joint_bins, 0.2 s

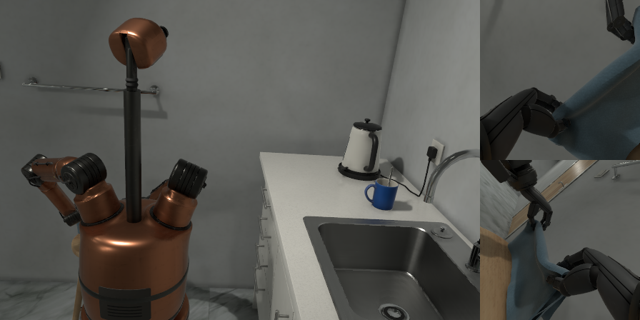R joints 6 107 27 53 -85 -21 5, 569 180 564, 26 42 -87, 47 73 50, 5, tips 18 33 103, 18 51 106, 4 49 105, -11 45 103. L joints 52 84 17 86 -36 -60 -28, 554 351 567, 60 10 -80, -79 -12 -61, 6, tips 11 -33 103, 18 -51 105, 3 -51 105, -10 -47 103. Torso joints 12. Camera -1311 -255 1590, 93 -6 -35, -4 -100 7

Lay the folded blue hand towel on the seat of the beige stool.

135 133 131 135 141 126 103 0 128 128 128 128 128 128 128 128 128 128 128 128 132 135 124 128 122 121 129 0 128 128 128 128 128 128 128 128 128 128 128 128 128
